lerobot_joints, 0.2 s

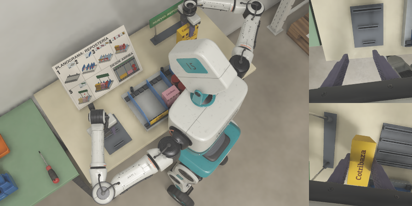R joints 96 73 -89 107 -87 96 -42, 420 -382 174, 0 0 -100, -97 24 0, 50. L joints 87 76 -74 124 -83 101 -143, 351 331 193, 0 0 -100, -21 -98 0, 64. Torso joints 406. Base. Camera -198 576 1852, 27 -29 -92, -77 -63 -3
{"right_j1.pos": 95.7, "right_j2.pos": 72.8, "right_j3.pos": -89.0, "right_j4.pos": 106.6, "right_j5.pos": -86.7, "right_j6.pos": 95.6, "right_j7.pos": -42.0, "right_grip.pos": 39, "left_j1.pos": 87.3, "left_j2.pos": 76.5, "left_j3.pos": -74.3, "left_j4.pos": 124.4, "left_j5.pos": -83.0, "left_j6.pos": 101.1, "left_j7.pos": -143.5, "left_grip.pos": 50, "t1.pos": 406.3, "forward.pos": 0.0, "left.pos": 0.0, "turn_left.pos": 0.0}

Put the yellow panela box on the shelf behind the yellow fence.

{"right_j1.pos": 101.5, "right_j2.pos": 69.1, "right_j3.pos": -91.4, "right_j4.pos": 112.3, "right_j5.pos": -82.8, "right_j6.pos": 96.9, "right_j7.pos": -31.9, "right_grip.pos": 31, "left_j1.pos": 87.6, "left_j2.pos": 76.5, "left_j3.pos": -74.1, "left_j4.pos": 124.4, "left_j5.pos": -82.7, "left_j6.pos": 101.5, "left_j7.pos": -143.5, "left_grip.pos": 50, "t1.pos": 402.9, "forward.pos": 0.0, "left.pos": 0.0, "turn_left.pos": 0.0}
